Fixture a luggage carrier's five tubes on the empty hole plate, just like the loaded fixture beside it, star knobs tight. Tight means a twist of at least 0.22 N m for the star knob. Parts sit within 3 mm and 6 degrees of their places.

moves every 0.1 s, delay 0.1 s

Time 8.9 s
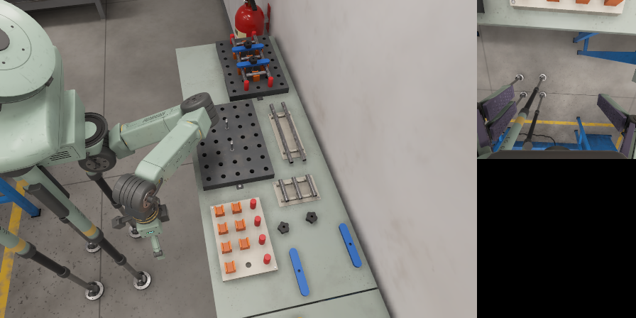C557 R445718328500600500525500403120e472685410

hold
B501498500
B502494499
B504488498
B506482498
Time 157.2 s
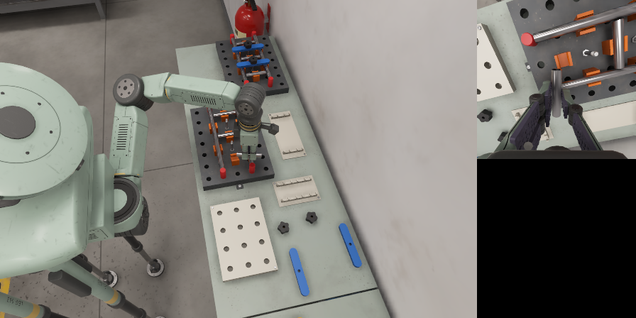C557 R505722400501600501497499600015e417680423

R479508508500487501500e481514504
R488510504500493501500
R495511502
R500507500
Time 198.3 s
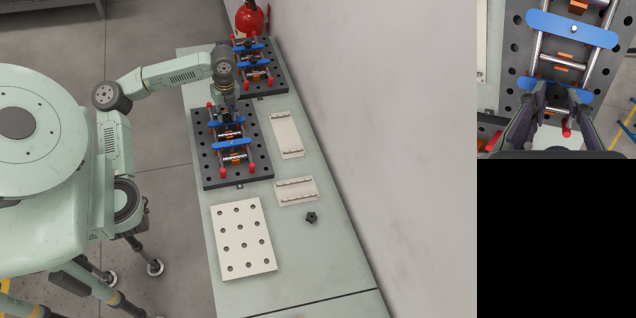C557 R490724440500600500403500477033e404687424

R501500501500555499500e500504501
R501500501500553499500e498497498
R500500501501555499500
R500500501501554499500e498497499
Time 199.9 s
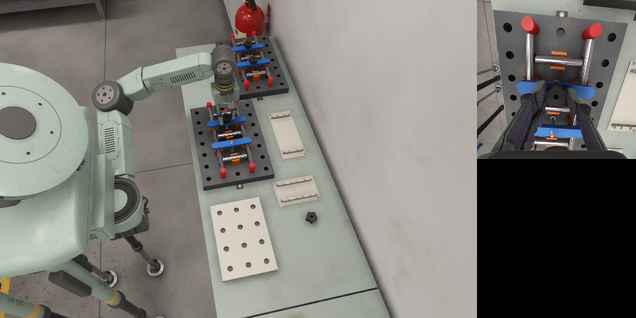C557 R490725440500600500598500518033e404688424

R500500501500555500500e499498499
R500500501500554499500
R500501501500554499500e501509503
R500500501500554499500e499500500
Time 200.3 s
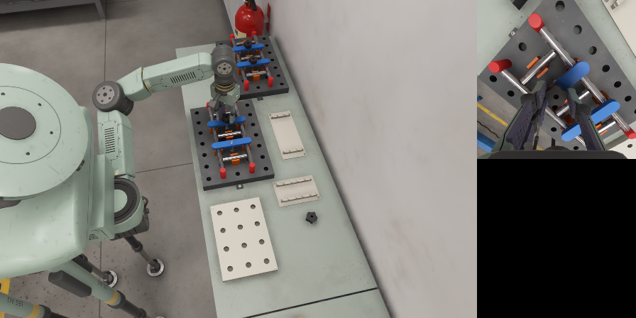C557 R490725440500600500580500439033e404688425

R500500501500550499500e498498499
R500500501500532499500
hold
hold
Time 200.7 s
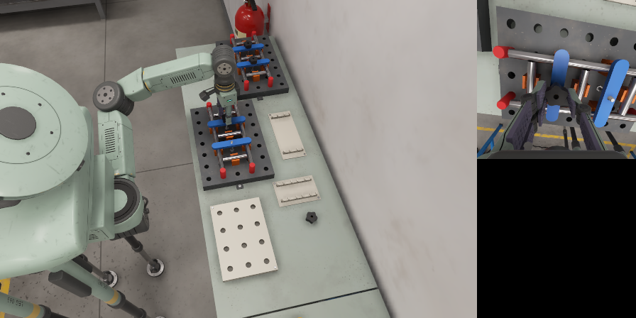C557 R490725440499600500533500406033e404688425

hold
R500500500500500500500
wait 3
R500500500500500500511
hold
hold
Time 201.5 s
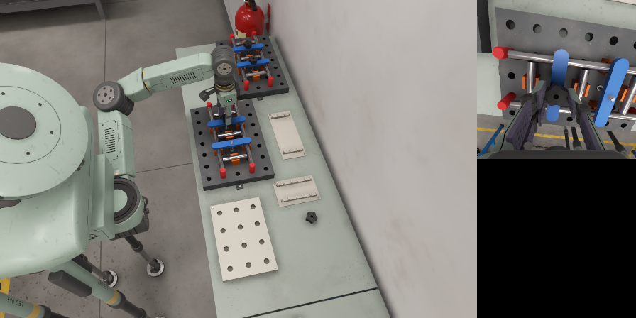C557 R490725440499600500532500405034e404689425

hold
R500500500500491500500
R500500501500470500500
R500500501500452500500
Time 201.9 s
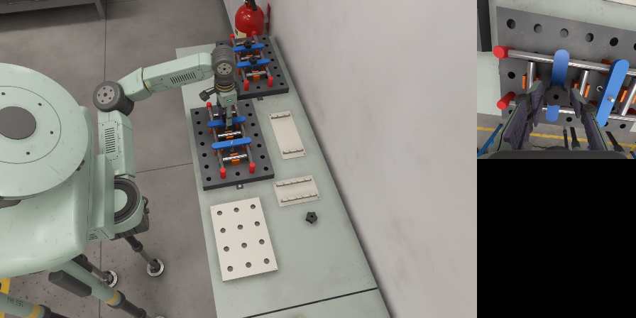C557 R490725440500600500537500407044e404688425

R500500501500447500500
R500500500500446500500e496482492
R500500500500447500500e497490495
R500500500500446500500e499498499
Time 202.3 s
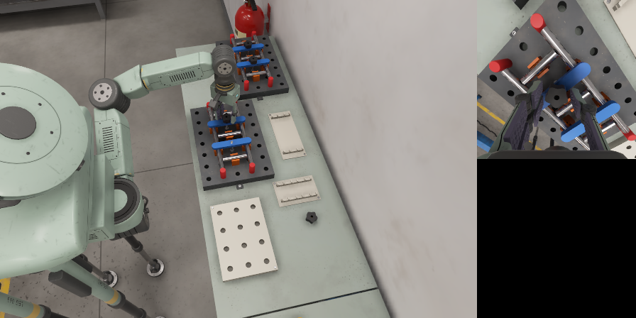C557 R490725440499600500595501469044e403681422

R500500500500446500500e499498499
R500500500500446500500e499501500
R500500500500445500500
R500500500500446500500e500502501
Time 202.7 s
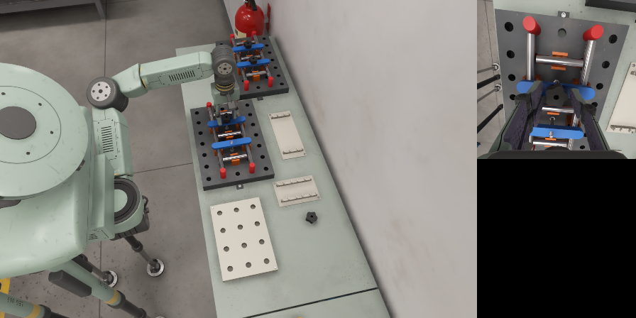C557 R490725440500600500592500539044e403681422

R500499500500447500500
R500500500500446500500e500504502
R500500500500446500500e500503501
R500501500500447500500e500501500
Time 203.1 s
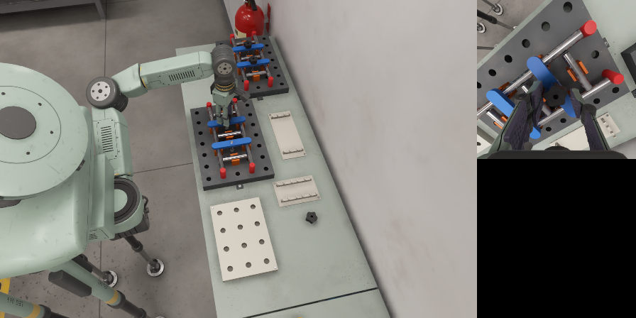C557 R490725440500600500533500594044e403681422

R500500500500447500500e500500500
R500499500500447500500e500497499
R500500500500446500500e500502501
R500500500500446500500
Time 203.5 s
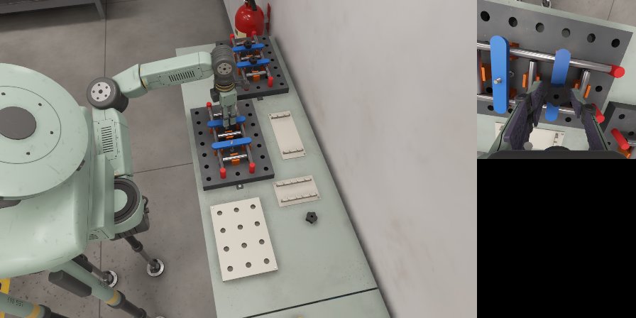C557 R490725440500600500454500589044e403681422

R500500500499446500500e500500500
R499500500500445500500e500500500
R500501500500446500500e500504502
R500500499500446500500e500500500
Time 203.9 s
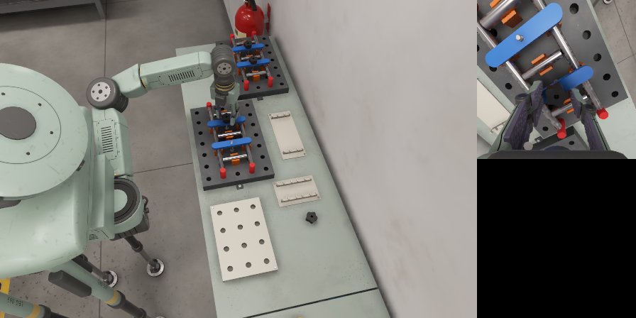C557 R490725440500600500401500517044e403681422

R500500499499445500500e501500500
R500500500499446500500e501500500
R500500501500445500500e500497499
R500500500500447501500e501499500
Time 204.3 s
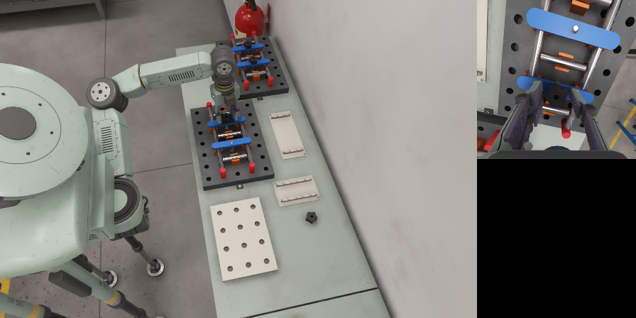C557 R490725440500600500415500447044e403681422

R500500499500447500500e502501501
R500500500500455500500e500500500
R500500500500476500500
R500500500500493500500
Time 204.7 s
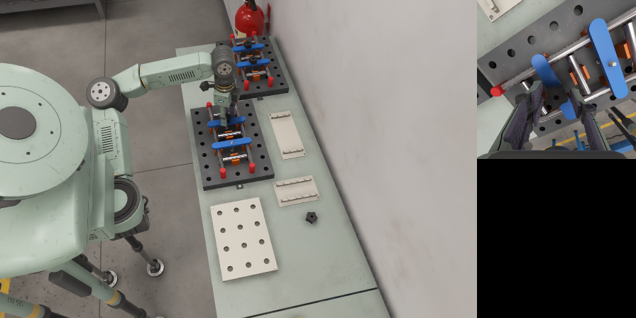C557 R490725440500600500476500403044e403681422

hold
R500500500500500500460
R500500500500500500460
R500500500500500500460
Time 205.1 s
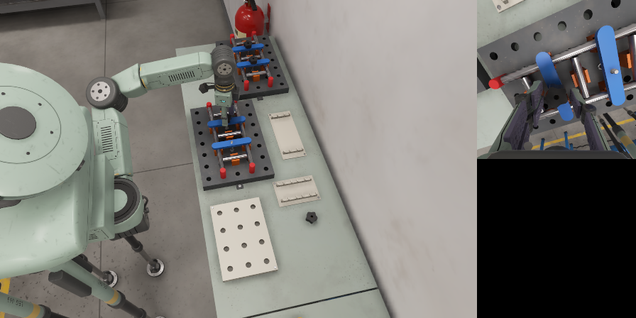C557 R490725440500600500482500402041e403681421

R500500500500501500462
hold
R500500501500500500500
hold
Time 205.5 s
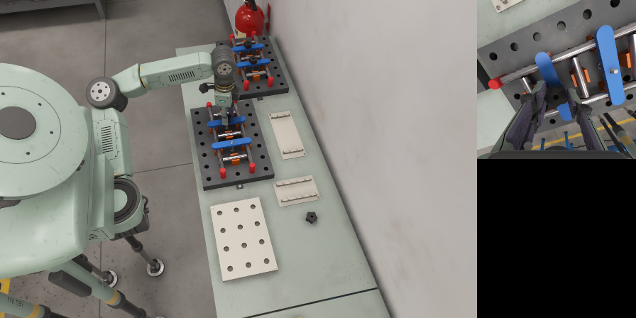C557 R490725440500600500482500402033e403681421

hold
hold
hold
R500500501500523500500
R500500501500546500500
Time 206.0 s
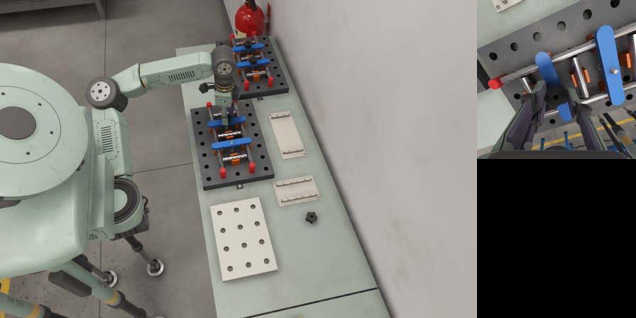C557 R490725440500600500478500402033e403682422

R500500501500554500500
R500500501500554500500
R500500501500554500500e501508503
R501500501500555499500e500503501
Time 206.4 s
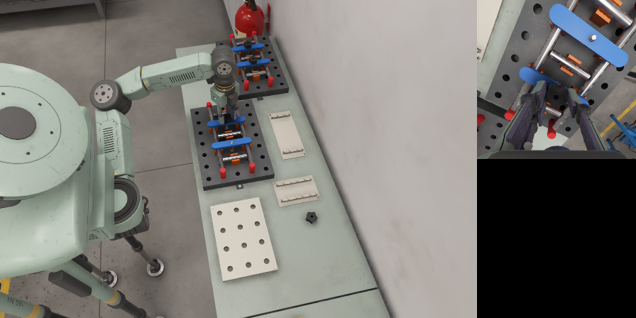C557 R490725440500600500420500440033e404686424

R501500501500555499500
R501500500500556499500e500500500
R501500500500555499500
R501500500500555499500e499498499
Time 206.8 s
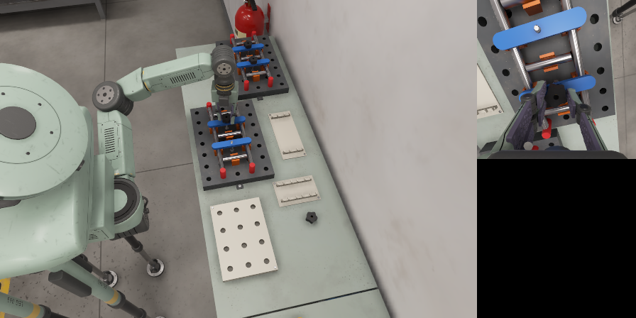C557 R490725440499600500404500528033e404688424

R501500500500555499500e499497499
R501500500500554499500
R501500500500554499500e499500500
R501500500500554499500
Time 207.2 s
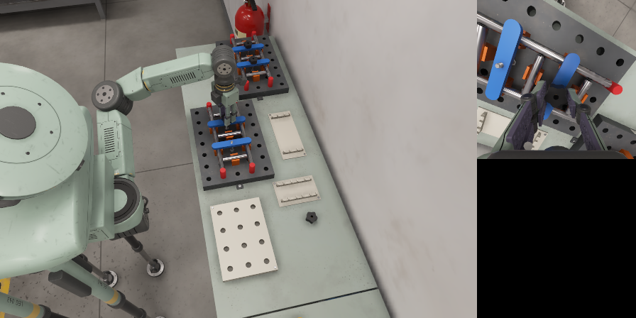C557 R490725440499600500447500585033e404688425

R501500500500555499500e499499499
R501500499500554500500e499496498
R500500499500555500500
R500500499500554500500e499500500
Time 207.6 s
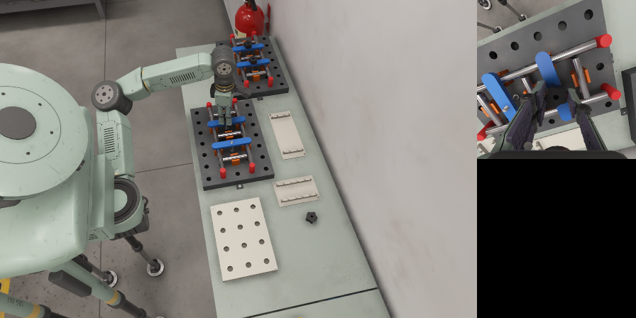C557 R490725440500600500527500596033e404687424

R500500499500555500500e499500500
R500500499500554500500e500503501
R500500499500554500500e499498499
R500500499500554500500
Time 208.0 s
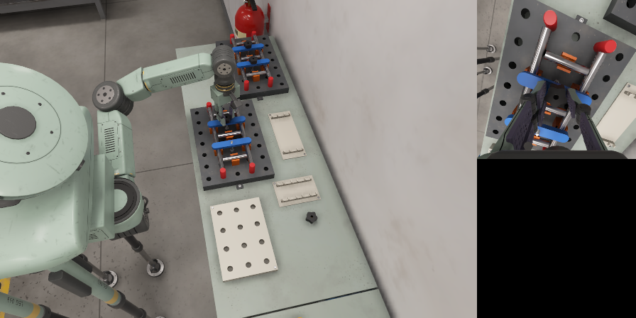C557 R490725440500600500589500546033e404688425

R500500500500554500500e499497499
R500500500500554500500e499498499
R499500500500553500500e500503501
R499500500500555500500e499499499
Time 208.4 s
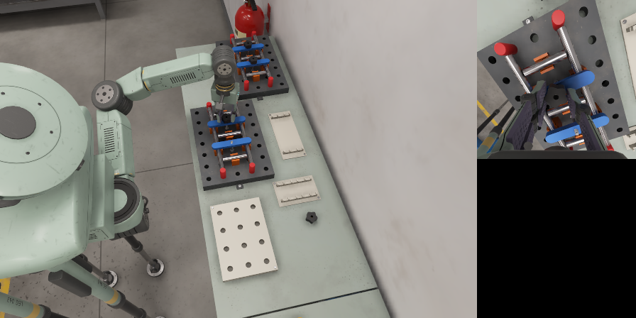C557 R490725440500600500594500467033e404687424

R500500500500554500500
R500500500500551500500
R500500500500532500500
R500500500500511500500
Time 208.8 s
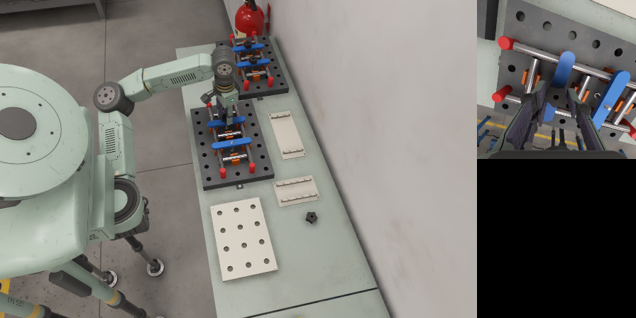C557 R490725440500600500536500407033e405691425

hold
hold
R500500501500500500511
hold
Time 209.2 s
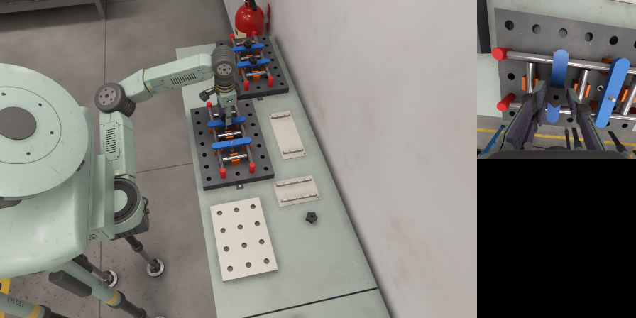C557 R490725440500600500532500405033e405691425

hold
hold
R500500499500496500500
R500500499500477500500e497491497
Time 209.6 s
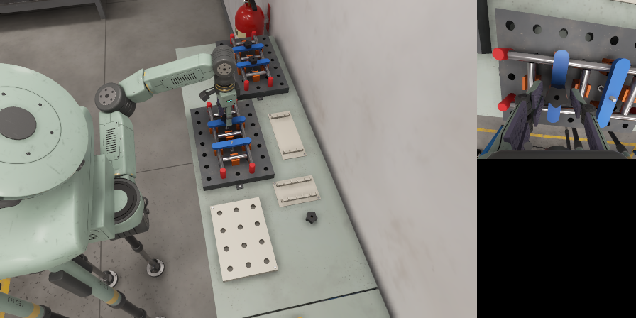C557 R490725440500600500534500406044e405691425

R500500500500457500500
R500499500500448500500
R500500500500446500500
R500500501500446500500e496483492
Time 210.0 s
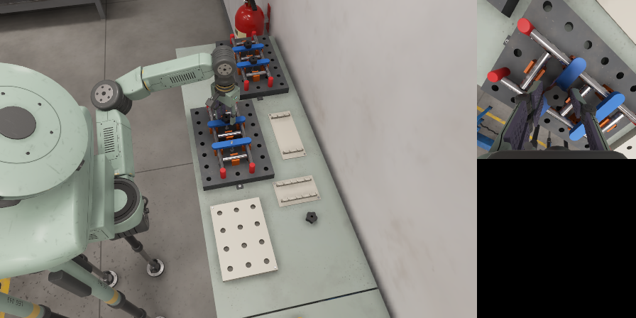C557 R490725440500600500583501444044e404686424

R500500500500446499500
R499499500500445500500e498497498
R499499500499445500500
R500501500499446500500e500504502
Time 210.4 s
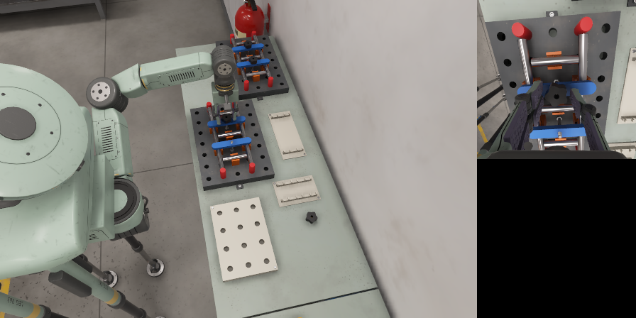C557 R490725440500600500597500523044e403681421

R500500500500447500500
R501500500500446500500e500502501
R500500500500447500500e500502501
R500500500500446500500e500502501
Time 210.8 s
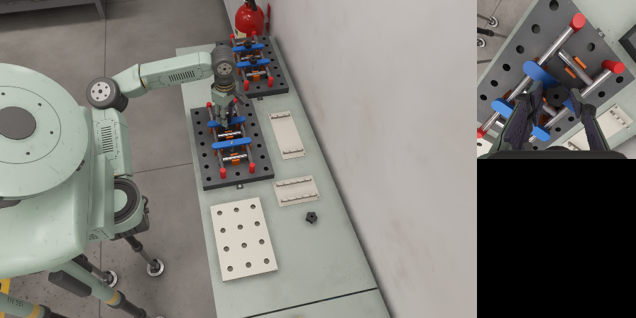C557 R490725440500600500550500587044e403681422

R499500500500446500500e500500500
R500500500500446500500e500497499
R500500500500445500500e501500500
R500500500500446500500e501500500
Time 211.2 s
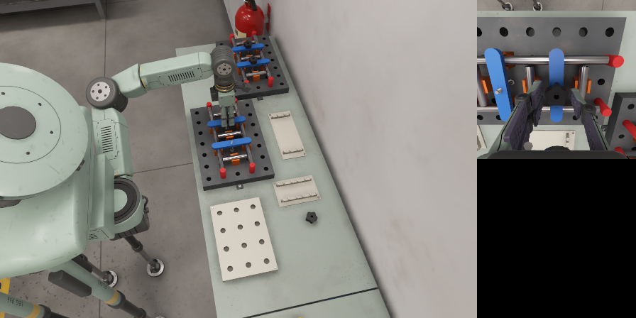C557 R490725440500600500470500595044e402681422

R500500500499447500500e501502501
R500500500499445500500e500498499
R500500500500446500500e501502501
R500500500500446501500e500500500
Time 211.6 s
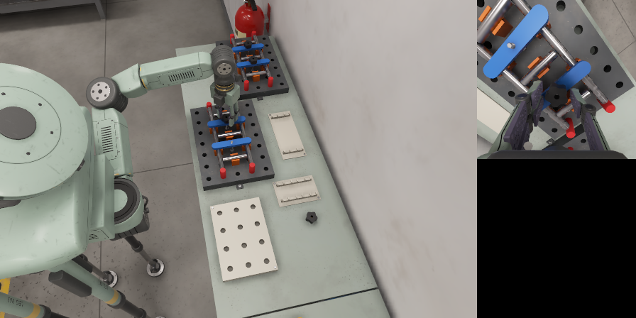C557 R490725440500600500410500543044e403681421

R500500500500447500500e500500500
R500500500500447500500e500500500
R500500500499446500500e500502501
R500500500499445500500e500501501
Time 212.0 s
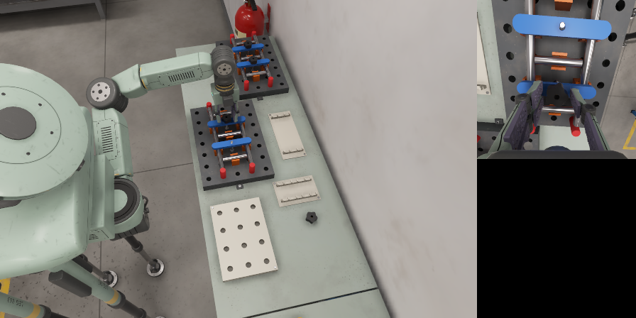C557 R490725440500600500407500463044e403681422

R500500500500447500500e500498499
R500500500500447501500e501500500
R500500500500450501500
R500500500500468500500e498496498
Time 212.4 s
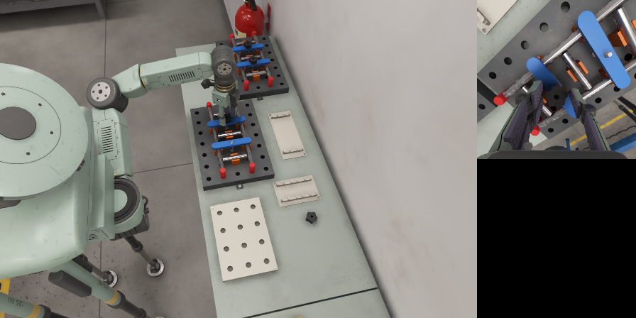C557 R490725440500600500472500404044e403680421

R499500500500490500500
hold
R500500500500500500460
R500500500500500500460
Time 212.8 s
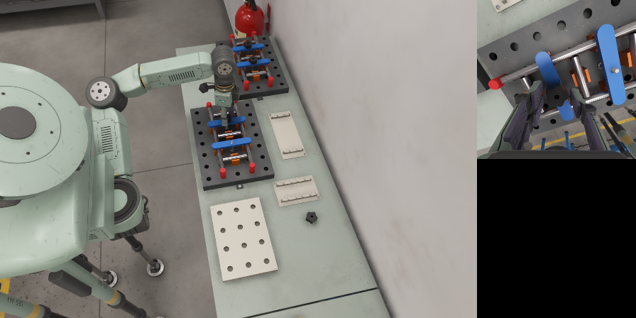C557 R490725440500600500481500402044e403680421

R500500500500501500460
R500500500500501500460
hold
hold
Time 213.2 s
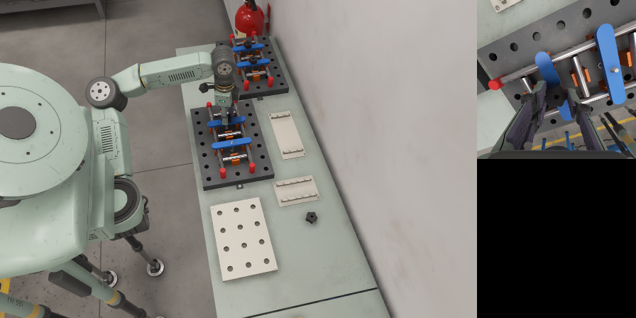C557 R490725440500600500480500402032e403680421

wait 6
R501499499
hold
hold
R501499499500522500500
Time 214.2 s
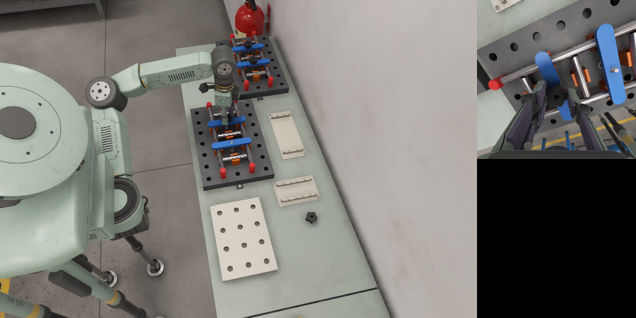C557 R490725440500600500480500402032e403680421

R501499499500545500500
R501499499500554500500
R501499499500555499500
R500499499500554499500
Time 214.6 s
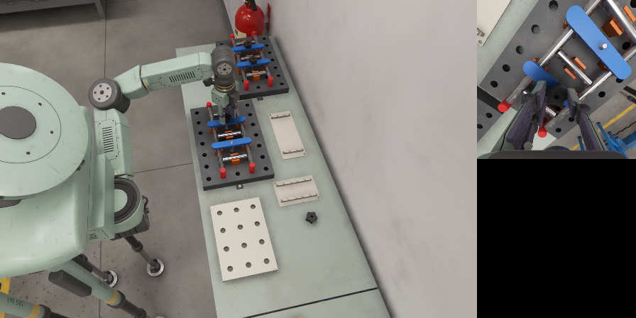C557 R490725440500600500433500426032e403684423

R500499499500555500500e501505502
R500499499500555500500
R500499499500556499500e500500500
R500499499500555499500e499497499
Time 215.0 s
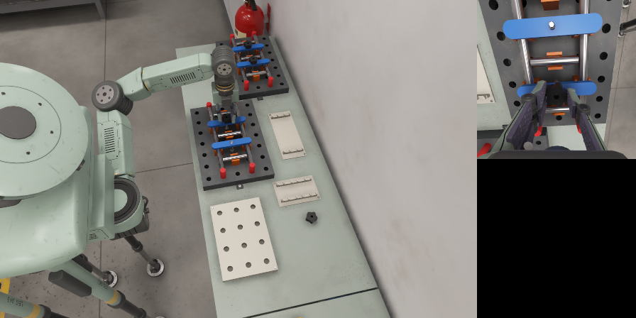C557 R490725440500600500400500498032e404688425

R500499499500553500500e500500500
R500499499500554500500e499498499
R500499499500554499500
R500499499500554500500e500501500
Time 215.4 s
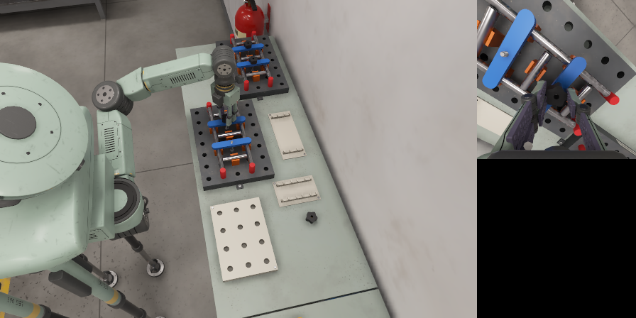C557 R490725440500600500431499573032e404687424

R500499499500555500500e499498499
R500499499500554500500e500500500
R500499499500554500500e499497499
R500499499500555500500
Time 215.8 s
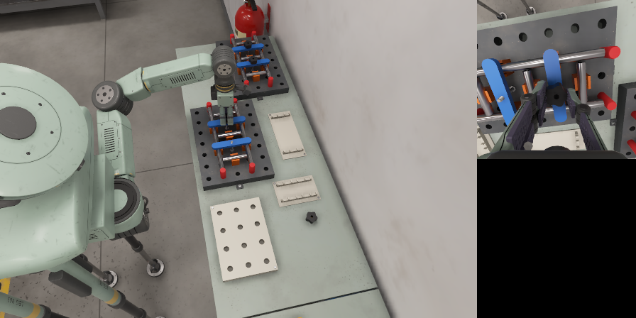C557 R490725440500600500506500600032e404688424

R500499500500554500500e500500500
R500499500500554500500e499498499
R500499500500554500500
R500499500500554500500e500500500
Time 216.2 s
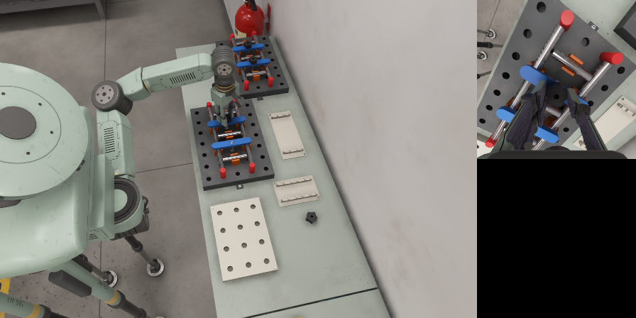C557 R490725440500600500583500556032e404689425

R500499500500555500500e500498499
R500499500500554500500e499497499
R500499500500554500500e499497499
R500499500500555500500
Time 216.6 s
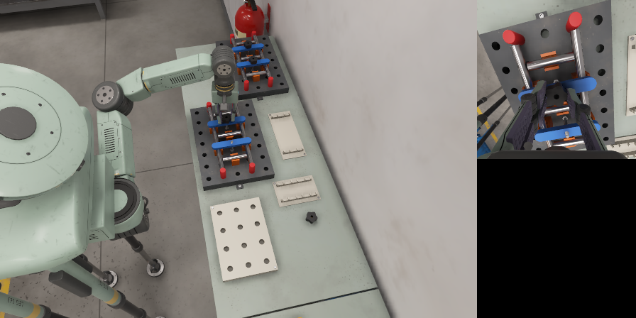C557 R490725440500600500599500487032e404688424

R501499500500555500500e500498499
R501499500500555500500
R501499500500549500500e501506502
R500499500500531500500
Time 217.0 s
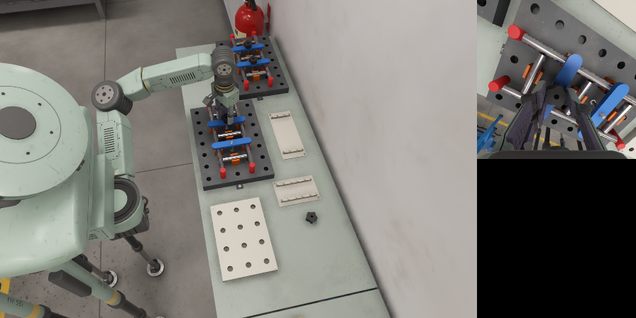C557 R490725440500600500557500418032e404688425

R500499499500511500500
hold
hold
R501499500500500500512
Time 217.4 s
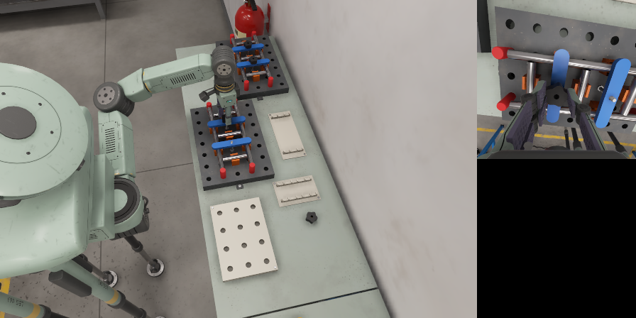C557 R490725440500600500533500405032e404690425

hold
hold
hold
hold
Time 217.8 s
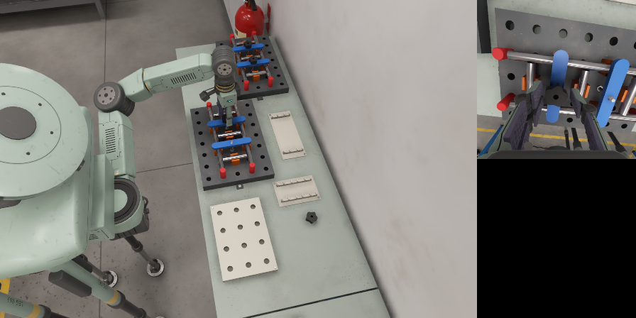C557 R490725440500600500532500405044e404689425

hold
R499500500500488500500
R500500500500467500500
R500500499500454500500
R500500500500450500500
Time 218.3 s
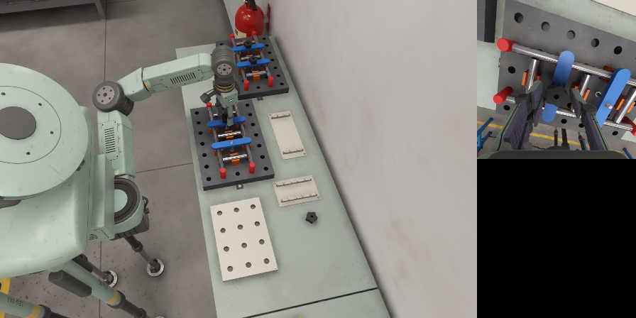C557 R490725440500600500561500421044e404687424

R500500500500448500500e496483493
R500500500499447500500
R500500500500448500500e498494497
R500500500500448500500e498500499
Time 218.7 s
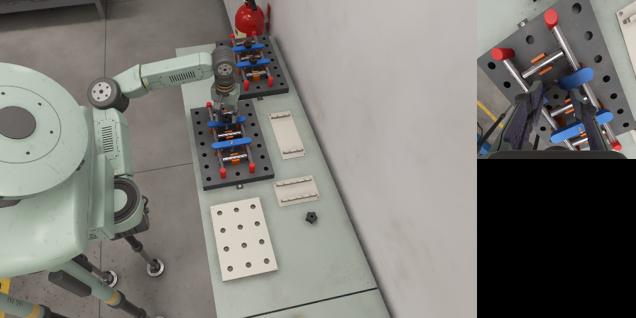C557 R490725440500600500599500487044e403681422

R500500500500448500500e499501500
R500499500500448500500e499501500
R500500500500448500500
R500500500500448500500e499502501
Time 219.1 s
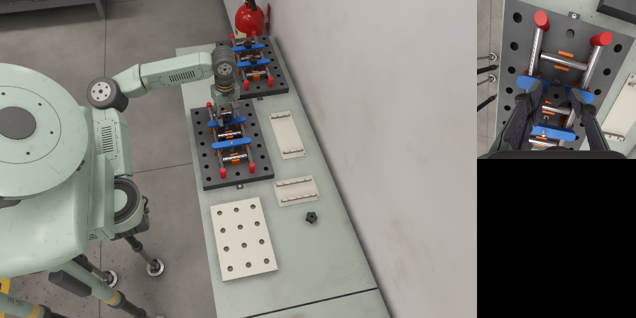C557 R490725440500600500585500553044e403681422

R500500500500450500500
R500501500500448500500e500503501
R499500500500448500500e500501500
R500500500500448500500e500505502
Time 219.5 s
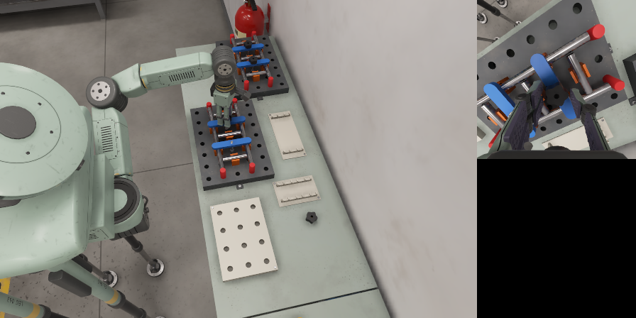C557 R490725440500600500523500597044e403681422

R500499501500449500500e500502501
R500500500500449500500
R500500500500448500500e500499500
R500500500500448500500
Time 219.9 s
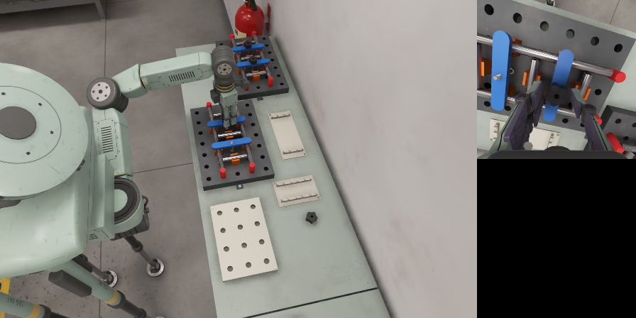C557 R490725440500600500448500585044e403680421

R500501500499449500500e500502501
R500500500500448500500e500501500
R500500500500448500500e500501500
R500499500500448500500e499501500
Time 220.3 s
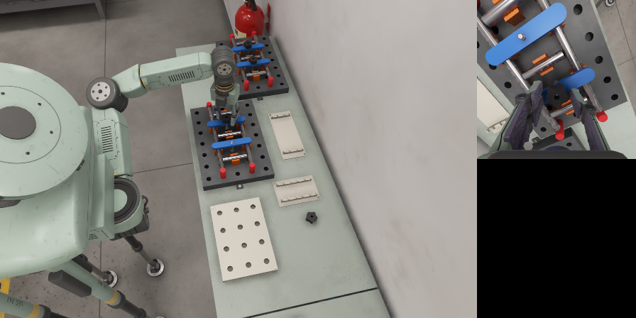C557 R490725440500600500401500513044e403681422

R500500500499448500500e500503501
R500500500499449500500e501504502
R500500500500448500500
R500500500500449501500e500498499
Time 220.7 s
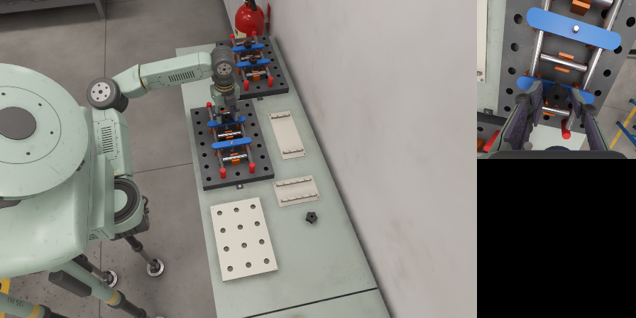C557 R490725440500600500415500447044e403682422

R499500500500460501500e501504502
R500500500500481500500
R500500500
hold
